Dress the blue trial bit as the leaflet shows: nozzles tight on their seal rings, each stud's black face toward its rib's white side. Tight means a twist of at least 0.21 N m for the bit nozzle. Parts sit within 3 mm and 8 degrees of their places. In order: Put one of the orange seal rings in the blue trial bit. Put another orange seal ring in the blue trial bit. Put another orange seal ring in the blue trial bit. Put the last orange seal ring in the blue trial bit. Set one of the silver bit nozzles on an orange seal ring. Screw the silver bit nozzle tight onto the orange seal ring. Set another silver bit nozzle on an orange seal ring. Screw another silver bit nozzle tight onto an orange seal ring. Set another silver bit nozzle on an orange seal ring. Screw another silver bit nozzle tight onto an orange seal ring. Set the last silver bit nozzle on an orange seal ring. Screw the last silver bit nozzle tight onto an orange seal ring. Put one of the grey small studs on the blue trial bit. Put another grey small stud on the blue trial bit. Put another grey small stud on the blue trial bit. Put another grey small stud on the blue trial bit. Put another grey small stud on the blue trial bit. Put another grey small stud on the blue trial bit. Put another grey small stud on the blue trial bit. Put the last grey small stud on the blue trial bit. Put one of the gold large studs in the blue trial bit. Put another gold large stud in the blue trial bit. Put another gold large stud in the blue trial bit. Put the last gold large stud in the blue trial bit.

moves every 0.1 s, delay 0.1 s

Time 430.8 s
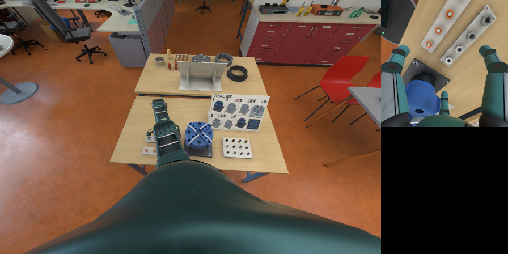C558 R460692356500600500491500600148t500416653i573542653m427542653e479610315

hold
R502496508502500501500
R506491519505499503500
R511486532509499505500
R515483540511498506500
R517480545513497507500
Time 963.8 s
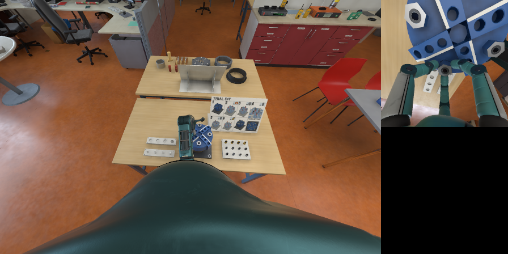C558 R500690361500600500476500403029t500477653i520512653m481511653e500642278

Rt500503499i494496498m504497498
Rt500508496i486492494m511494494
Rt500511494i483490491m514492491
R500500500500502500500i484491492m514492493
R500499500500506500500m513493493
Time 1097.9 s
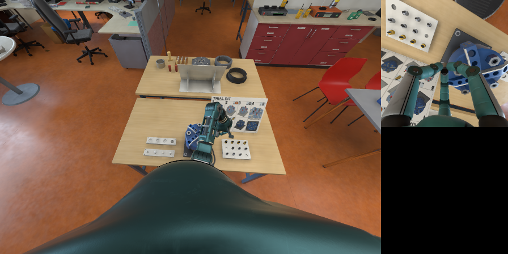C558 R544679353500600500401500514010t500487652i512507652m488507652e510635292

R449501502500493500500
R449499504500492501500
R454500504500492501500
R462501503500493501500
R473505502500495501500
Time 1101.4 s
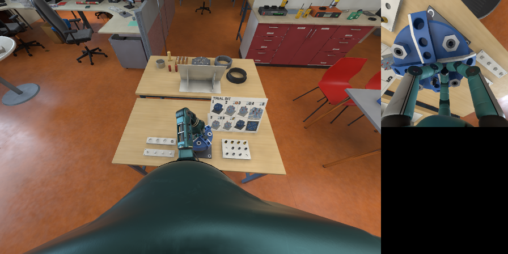C558 R512688354500600500400500496010t500487652i512507652m488507652e498637288

Rt500506498i493496497m507496497
Rt500501500i499500500m501500500
Rt500499500i501500500m499500500
R499501500t500499499i501501499m499501499
Rt500498499i502501499m498501499
Rt500497500i502501500m498501500
Rt500497500i503502500m497501500
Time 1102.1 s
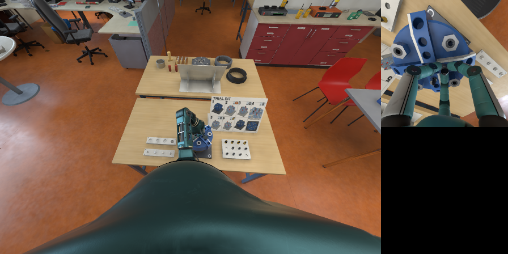C558 R512688354500600500400500496016t500484652i514508652m486508652e499637288

Rt500497500i502501500m498501500
Rt500497500
hold
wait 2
R500498500t500496500i503502500m498501500
R500496500t500496501i503502501
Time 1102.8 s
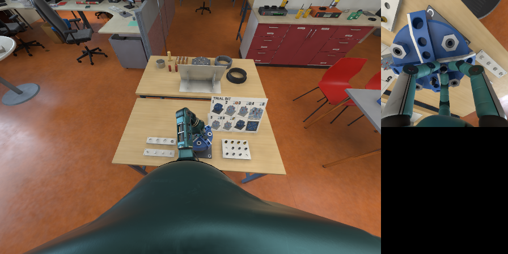C558 R512688354500600500400500496021t500480652i516509652m484509652e499637288

R500493500t500498500m498501500
R499491500t500501500
R499489499
R500489498
R501490499
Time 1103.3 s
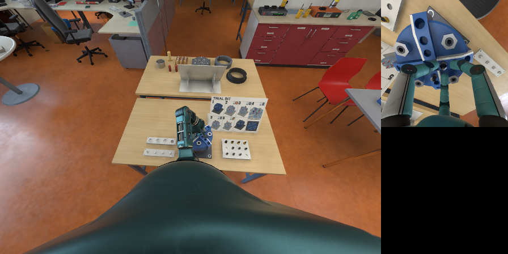C558 R511684354500600501400500496027t500478652i519511653m482511652e499637288

R501493500
R501496501
R501498500
hold
hold
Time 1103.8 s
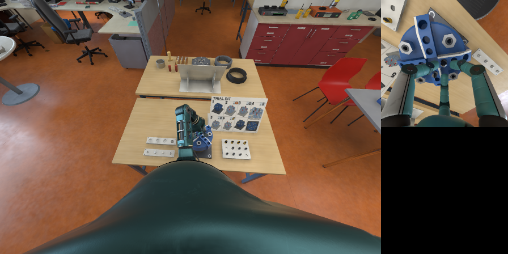C558 R512682354500600500400500496026t500478652i519511653m482511652e499637288

R500500500
hold
R502499500i499499499
R512495499i500500499
R524491498
R538491497
R548494497499501500500
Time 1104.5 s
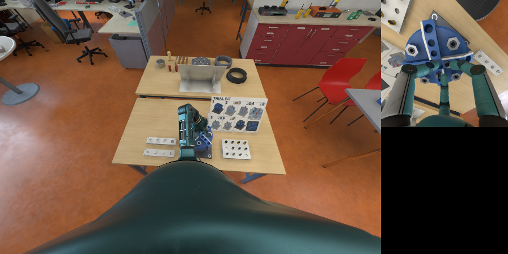C558 R519679353500600500400500496026t500478652i518511652m482511652e502637288

R554497496500502500500
R555498496
R556498496500501500500
R556498497500501499500
R555499498500502499500
